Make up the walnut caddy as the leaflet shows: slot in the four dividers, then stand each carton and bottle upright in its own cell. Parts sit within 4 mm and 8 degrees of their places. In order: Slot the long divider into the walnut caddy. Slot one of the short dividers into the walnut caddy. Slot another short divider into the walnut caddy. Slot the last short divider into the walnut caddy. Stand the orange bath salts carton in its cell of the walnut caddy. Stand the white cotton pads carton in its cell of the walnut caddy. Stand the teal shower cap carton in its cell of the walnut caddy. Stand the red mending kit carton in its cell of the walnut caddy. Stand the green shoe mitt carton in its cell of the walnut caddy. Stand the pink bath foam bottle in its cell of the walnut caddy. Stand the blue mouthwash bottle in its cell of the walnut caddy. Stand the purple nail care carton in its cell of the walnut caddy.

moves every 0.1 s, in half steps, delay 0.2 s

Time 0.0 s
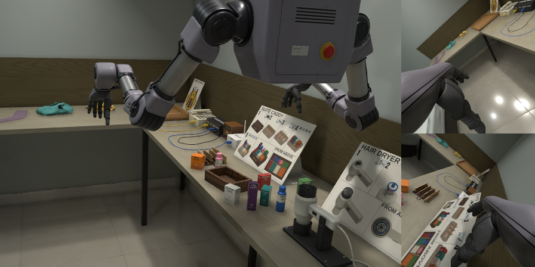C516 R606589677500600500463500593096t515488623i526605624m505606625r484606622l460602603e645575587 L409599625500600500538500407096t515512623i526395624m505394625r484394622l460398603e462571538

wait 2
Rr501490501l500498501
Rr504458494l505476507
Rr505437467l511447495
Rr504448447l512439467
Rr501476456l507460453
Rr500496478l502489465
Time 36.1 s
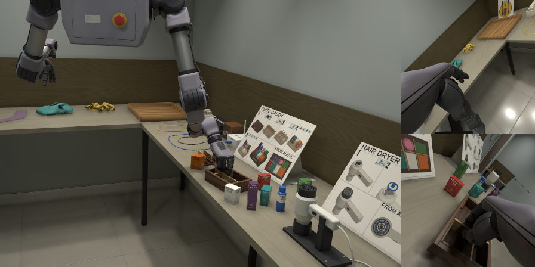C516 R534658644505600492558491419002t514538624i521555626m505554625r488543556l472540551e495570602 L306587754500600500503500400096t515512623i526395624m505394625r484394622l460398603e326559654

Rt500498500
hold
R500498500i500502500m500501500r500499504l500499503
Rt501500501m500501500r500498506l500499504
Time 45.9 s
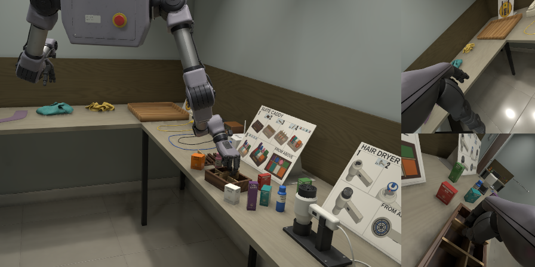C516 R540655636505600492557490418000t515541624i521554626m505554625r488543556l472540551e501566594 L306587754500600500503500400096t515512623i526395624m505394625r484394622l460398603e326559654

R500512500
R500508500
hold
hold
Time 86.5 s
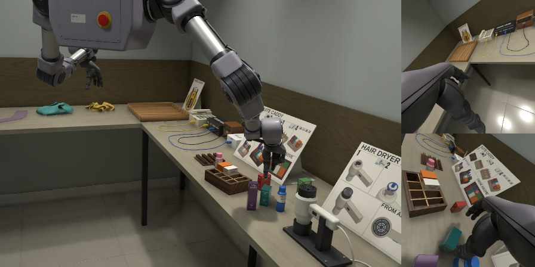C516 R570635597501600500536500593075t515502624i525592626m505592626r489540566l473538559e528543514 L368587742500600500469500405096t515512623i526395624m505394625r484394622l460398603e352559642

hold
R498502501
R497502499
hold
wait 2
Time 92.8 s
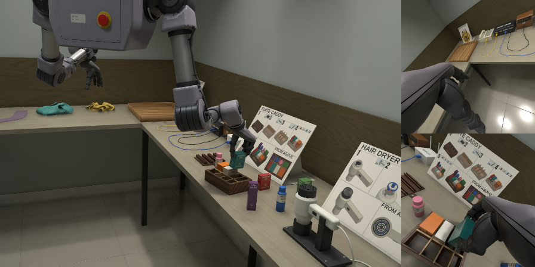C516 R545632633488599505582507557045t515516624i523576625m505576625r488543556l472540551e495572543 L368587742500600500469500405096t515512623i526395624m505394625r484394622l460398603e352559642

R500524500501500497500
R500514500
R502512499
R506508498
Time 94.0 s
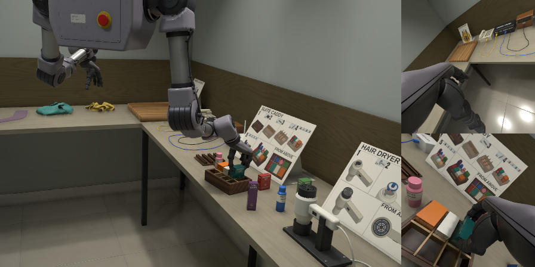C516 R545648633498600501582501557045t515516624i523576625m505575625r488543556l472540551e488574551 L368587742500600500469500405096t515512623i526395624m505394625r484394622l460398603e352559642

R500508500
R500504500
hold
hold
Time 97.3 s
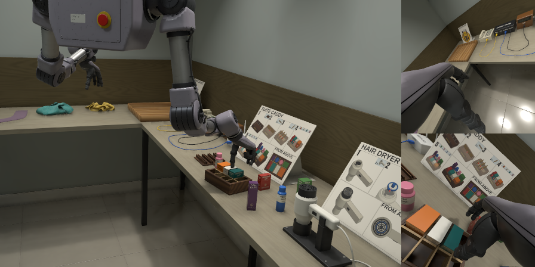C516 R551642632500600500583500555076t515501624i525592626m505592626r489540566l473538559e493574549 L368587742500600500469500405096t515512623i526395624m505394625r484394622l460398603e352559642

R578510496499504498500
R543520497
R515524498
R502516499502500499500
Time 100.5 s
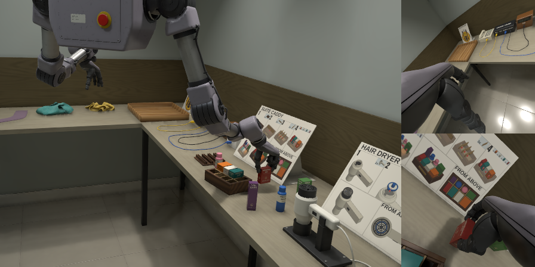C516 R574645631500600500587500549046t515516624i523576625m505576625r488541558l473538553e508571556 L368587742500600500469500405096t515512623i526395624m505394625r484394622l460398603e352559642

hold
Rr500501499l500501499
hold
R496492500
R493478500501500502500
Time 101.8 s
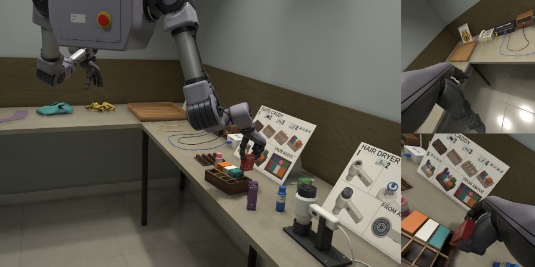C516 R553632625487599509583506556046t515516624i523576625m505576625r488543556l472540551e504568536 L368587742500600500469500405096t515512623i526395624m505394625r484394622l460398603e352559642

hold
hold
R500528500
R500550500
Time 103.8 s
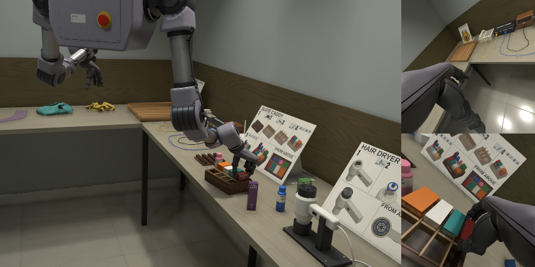C516 R549652626498600501582501557046t515515624i523576625m505576625r488543556l472540551e492573546 L368587742500600500469500405096t515512623i526395624m505394625r484394622l460398603e352559642

hold
Rt502520497i499490499m500490498
R499502498t501500500i500499500m500499500
Rt500499500i500501500m500501500
R499502498
Rt500501500i500501500m500501500
Rt500500499i500501500m500501500
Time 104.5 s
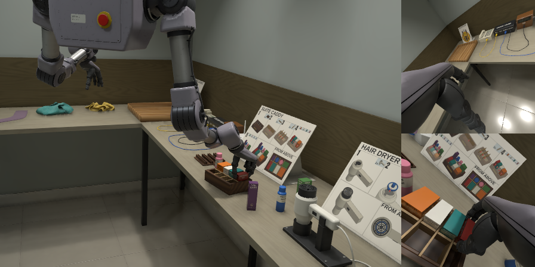C516 R549652626498600501583501556051t516512625i523578626m505578625r488543556l472540551e492573546 L368587742500600500469500405096t515512623i526395624m505394625r484394622l460398603e352559642

Rt500496500i500504500m500504500
Rt500493500i501509500m500509500r500498505l500499504
Rt499493500i501509500m500509500r500499505l501497505
Rt500497500i500505500m500505500r500499505l501498506
Rr500499505l500499505
Rt500501500i500499500r500499505
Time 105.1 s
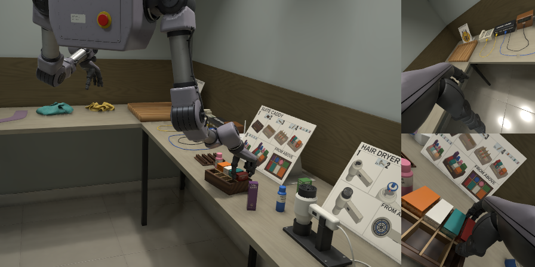C516 R549652626498600501583501556065t515507624i524586626m505586626r488541559l473539554e492573546 L368587742500600500469500405096t515512623i526395624m505394625r484394622l460398603e352559642

Rr500499504l500500502
Rl500500501
R500498500l500500501
R500496500
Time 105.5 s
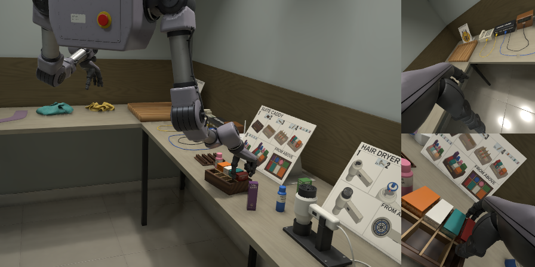C516 R549652626498600501583501556066t515506624i524587626m505587626r489540565l473538559e492573546 L368587742500600500469500405096t515512623i526395624m505394625r484394622l460398603e352559642

R500488500
R500474500
R502454499
R504438500
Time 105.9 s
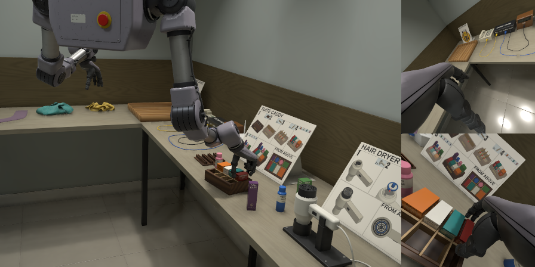C516 R549650626498600501583501556066t515506624i524587626m505587626r489540566l473538559e492573545 L368587742500600500469500405096t515512623i526395624m505394625r484394622l460398603e352559642

R517444494500502500500
R540470484500504500500
R571488474499506498500
R603496461499508498500
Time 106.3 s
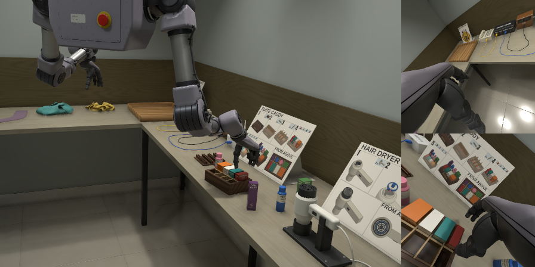C516 R552639625498600501583501556066t515506624i524587626m505587626r489540566l473538559e494572540 L368587742500600500469500405096t515512623i526395624m505394625r484394622l460398603e352559642

R621498452499510498500
R630498448499512498500
R627498450499512498500
R630498451499512498500
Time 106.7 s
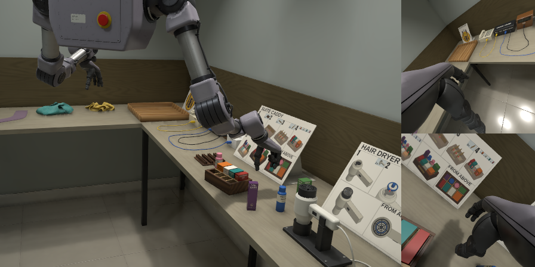C516 R574638616499600500587501550066t515506624i524587626m505587626r489540566l473538559e511566537 L368587742500600500469500405096t515512623i526395624m505394625r484394622l460398603e352559642

R619500453499510498500
R597500462501510497500
R564500474
R535502485499504498500
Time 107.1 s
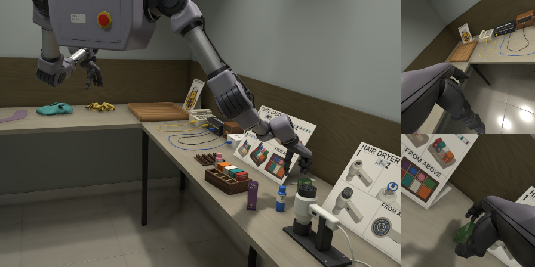C516 R601638606499600500590500543066t515506624i524587626m505587626r489540566l473538560e526558540 L368587742500600500469500405096t515512623i526395624m505394625r484394622l460398603e352559642

R515502493
hold
hold
hold
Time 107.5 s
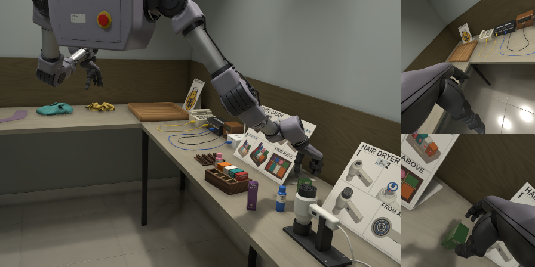C516 R608638603500600500591500541066t515506624i524587626m505587626r489540566l473538560e530557543 L368587742500600500469500405096t515512623i526395624m505394625r484394622l460398603e352559642

hold
hold
R498500501
hold
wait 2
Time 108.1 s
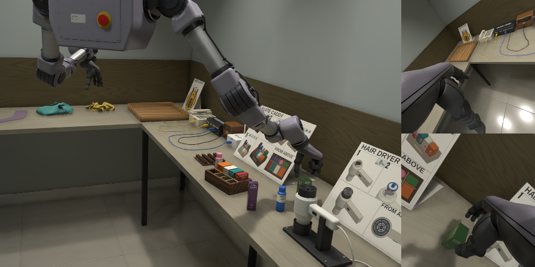C516 R608638603500600500591500541066t515506624i524587626m505587626r489540566l473538560e530557543 L368587742500600500469500405096t515512623i526395624m505394625r484394622l460398603e352559642

R500522500500502500500t500504500i500497500m500496500
R500540500t500506500i500496500m500495500
R497540502501502502500i500496500m500495500
R498528501t500505500i500496500m500495500
R500514500t500504500i500495500m500495500
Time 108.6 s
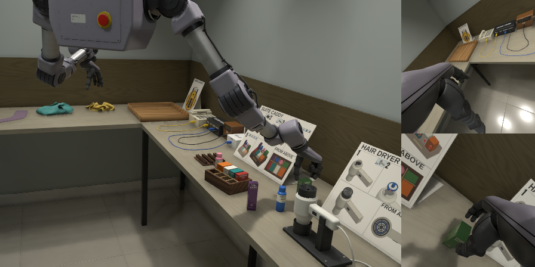C516 R608643603500600500592500540060t515509624i524584626m505584626r489540566l473538560e528559547 L368587742500600500469500405096t515512623i526395624m505394625r484394622l460398603e352559642

Rt500504500m500495500
Rt500504500i500495500m500494500
Rt500504500i500495500m500494500
Rt500504500i499494500m500494500
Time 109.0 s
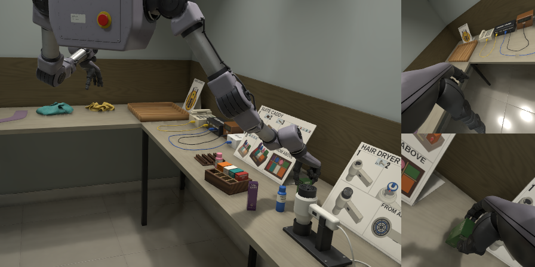C516 R608646603500600500592500539049t515515624i523579626m505578626r489540566l473538560e527560550 L368587742500600500469500405096t515512623i526395624m505394625r484394622l460398603e352559642

Rt500504500i499494500m500494500
Rt500499500i499494500m500500499
Rt500501500i500498500m500498499
Rt501516497i500493498m500493497r500500499l500500499
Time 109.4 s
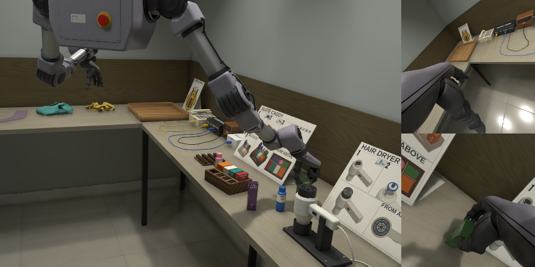C516 R608646603500600500592500539041t515517624i523573626m505572626r489540566l473538560e527560550 L368587742500600500469500405096t515512623i526395624m505394625r484394622l460398603e352559642

Rt502531492i499488496m500486495r500500497l500500497
Rt503539488i499483495m500482494
Rt503536488i499482495m500482494r500500497
R500496500t504536488i498481495m500481493r500500497l500500498
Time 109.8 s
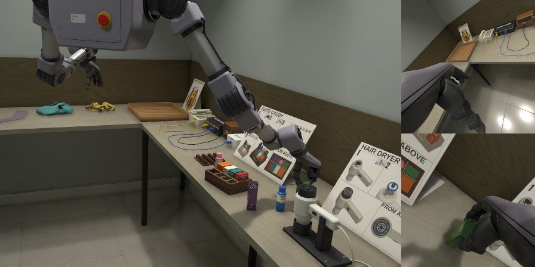C516 R608646603500600500592500539038t515519624i523571625m505571625r489540565l473538558e527560550 L368587742500600500469500405096t515512623i526395624m505394625r484394622l460398603e352559642

R500492500l500500498
R500482500r500500497l500500498
R500470500r500501497l500500498
R502458499
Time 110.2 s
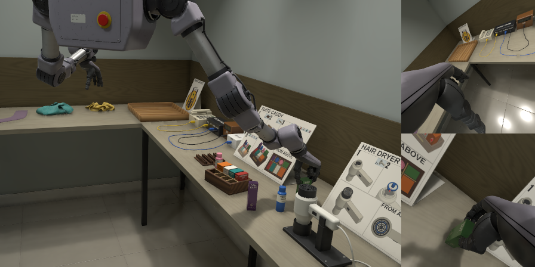C516 R608645603500600500592500539036t514520624i523571625m505571625r489540561l473538555e527560550 L368587742500600500469500405096t515512623i526395624m505394625r484394622l460398603e352559642

R502452499r500501498l500501498
R500468500
Rr500501498l500501498
hold
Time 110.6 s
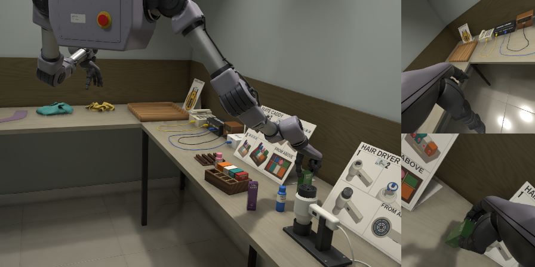C516 R608637603500600500592500539036t514520624i523571625m505571625r488541558l473538553e530556542 L368587742500600500469500405096t515512623i526395624m505394625r484394622l460398603e352559642

hold
R484482508500490500500t505536488r500501499l500501499
R462462519501478502500
R430444535499458503500
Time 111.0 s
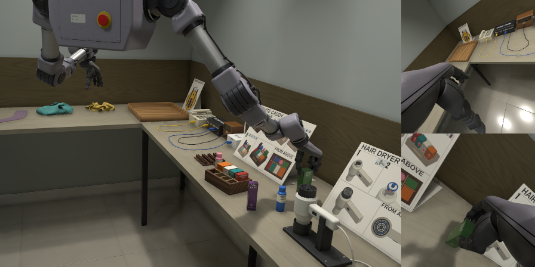C516 R608636603500600500592500539036t514520624i523571625m505571625r488542556l473539551e530556541 L368587742500600500469500405096t515512623i526395624m505394625r484394622l460398603e352559642

R402440551500440504500
R379458563500428507500
R371486565498424508500
R366498569498420508500
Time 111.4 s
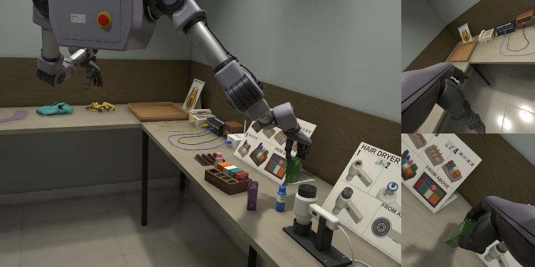C516 R593625610499600500577501564036t515520624i523571625m505571625r488543555l472540551e533549530 L368587742500600500469500405096t515512623i526395624m505394625r484394622l460398603e352559642

R364498570498418508500
R365498571498420508500
R365500571496420509500
R362500574495418508500
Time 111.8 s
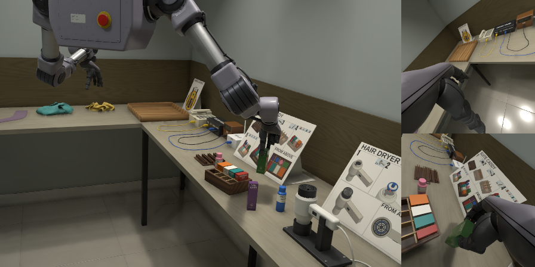C516 R565624624495600496529505596036t515520624i523571625m505571625r488543555l472540551e528554531 L368587742500600500469500405096t515512623i526395624m505394625r484394622l460398603e352559642

R365498571494420506500
R385498561496432505500
R405498551496442505500
R439502531497464502500
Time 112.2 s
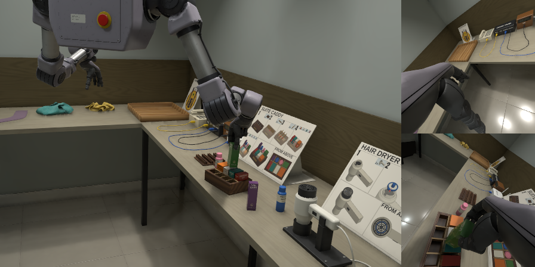C516 R537624638496599489472509595036t515520624i523571625m505571625r488543555l472540551e515567548 L368587742500600500469500405096t515512623i526395624m505394625r484394622l460398603e352559642

R470504517498484501500
R490502504498494501500
R498500501
hold
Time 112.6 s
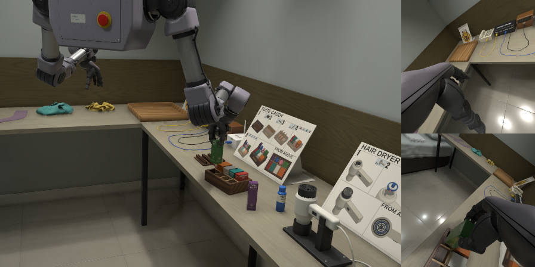C516 R522624646498599486445510583036t515520624i523571625m505571625r488543555l472540551e504572561 L368587743500600500469500405096t515512623i526395624m505394625r484394622l460398603e352559642

hold
R500526500
R501548502
R500544500
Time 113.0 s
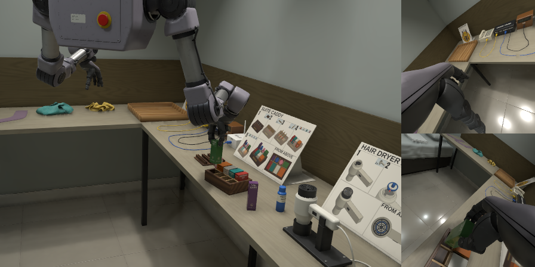C516 R522624646498599486444510583036t515520624i523571625m505571625r488543555l472540551e504572562 L368587742500600500469500405096t515512623i526395624m505394625r484394622l460398603e352559642

R501524502500500500500
R501514502
R501510502
R500508504
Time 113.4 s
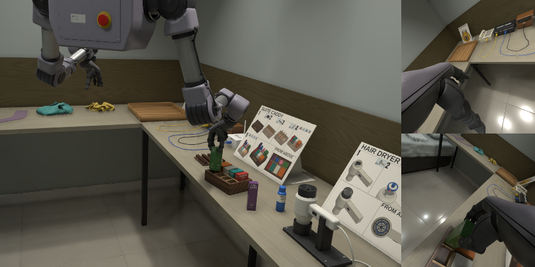C516 R522632646497599486444510582036t515520624i523571625m505571625r488543555l472540551e503572564 L368587742500600500469500405096t515512623i526395624m505394625r484394622l460398603e352559642

R503508508502500499500
R498512501508500497500
R496518490514500496500
R493530481516500495500
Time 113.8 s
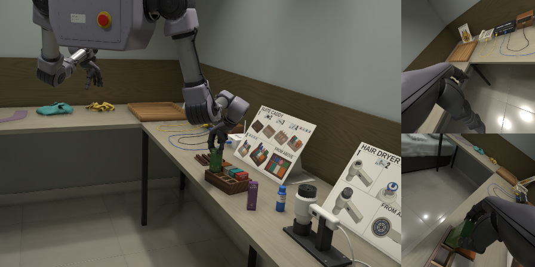C516 R522634647497599486444510583036t515520624i523571625m505571625r488543555l472540551e502572565 L368587742500600500469500405096t515512623i526395624m505394625r484394622l460398603e352559642

R494536483516500495500
R496534486511500495500
R497524492
R499514498
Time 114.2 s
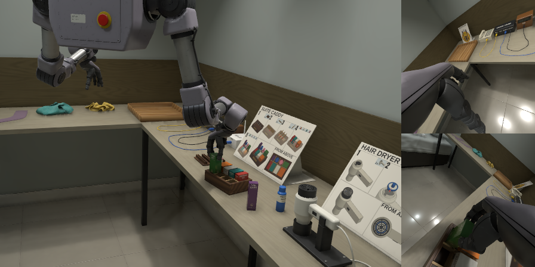C516 R521640644501600496445503583036t515520624i523571625m505570625r488543555l472540551e500573558 L368587742500600500469500405096t515512623i526395624m505394625r484394622l460398603e352559642

R500510500
hold
hold
hold
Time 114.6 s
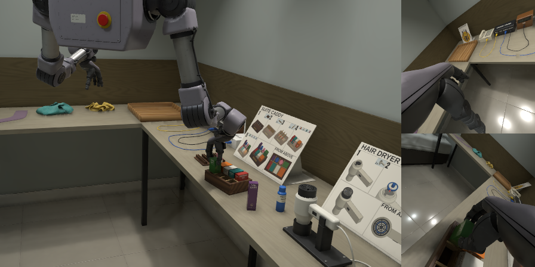C516 R521644644502600498445502583036t515520624i523571625m505570625r488543555l472540551e499573558 L368587742500600500469500405096t515512623i526395624m505394625r484394622l460398603e352559642

Rt502519496i499491498m500490497
Rt499500500i500499500m500499500
R500500500t500499500i500501500m500501500
hold
Rt500501500i500501500m500501500
Rt500501500i500501500m500501500
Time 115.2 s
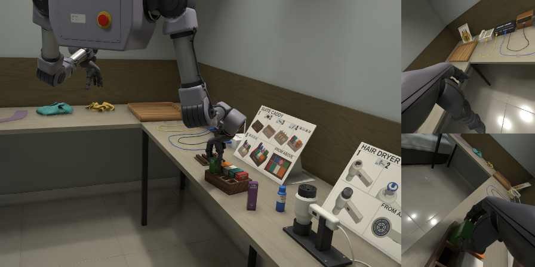C516 R521644644502600498445502583040t515517625i523572625m505572625r488543555l472540551e499573558 L368587742500600500469500405096t515512623i526395624m505394625r484394622l460398603e352559642

Rt500497500i500505500m500505500r500500501
Rt500494500i501509500m500509500r500498505l500499504
Rt500493500m500509500r500497506l501498505
Rt500496500m500505500r500497507l501498506
Rt500499500r500499506l500499505
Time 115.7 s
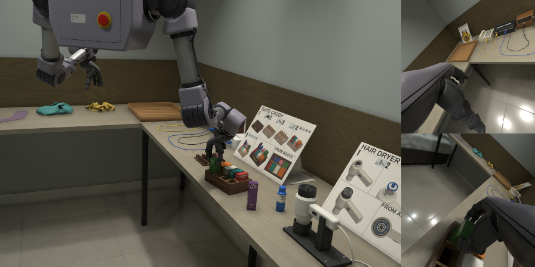C516 R521644643502600498445502583051t515513625i523579626m505579625r488542558l473539553e499573558 L368587742500600500469500405096t515512623i526395624m505394625r484394622l460398603e352559642

Rt500501500
Rl500500502
Rr500500501
R500498500
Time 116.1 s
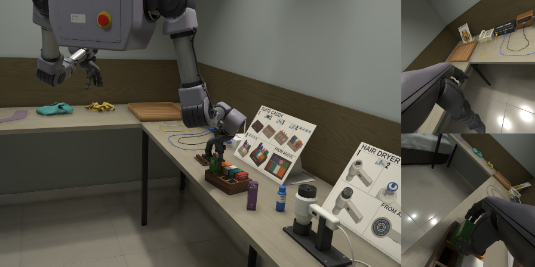C516 R521644644502600498445502583056t515511625i524582625m505582625r489540565l473537559e499573558 L368587742500600500469500405096t515512623i526395624m505394625r484394622l460398603e352559642

R500496500
R502488499
R500476500
R500464500
R500456500501502502500
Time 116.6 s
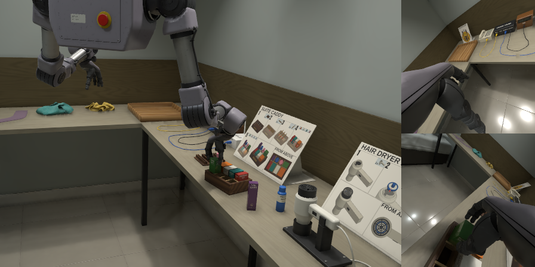C516 R521642644502600498445502583056t515511625i524582625m505582625r489540566l473537559e500573557 L368587742500600500469500405096t515512623i526395624m505394625r484394622l460398603e352559642

R502464511501510502500
R506482525500522500500
R507496545500540500500
R513500565501562502500
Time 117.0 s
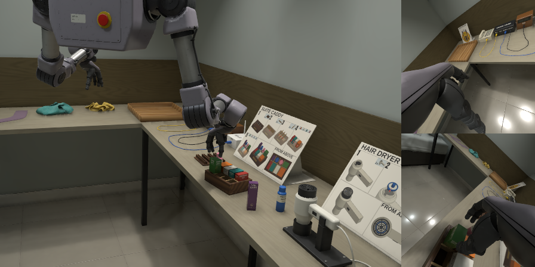C516 R522634645502600499449502586056t515511625i524582625m505582625r489540566l473537559e501573555 L368587742500600500469500405096t515512623i526395624m505394625r484394622l460398603e352559642

R515500576503572501500
R517500582502576499500
R512502575502570499500
R509508558503554498500
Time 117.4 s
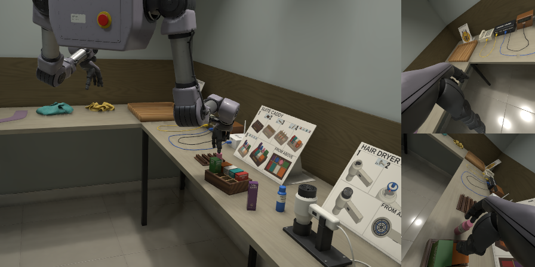C516 R525634659500600499493501600056t515511625i524582625m505582625r489540566l473537559e493574563 L368587742500600500469500405096t515512623i526395624m505394625r484394622l460398603e352559642

R506516536502536496500
R504524517501518497500
R502520506
hold
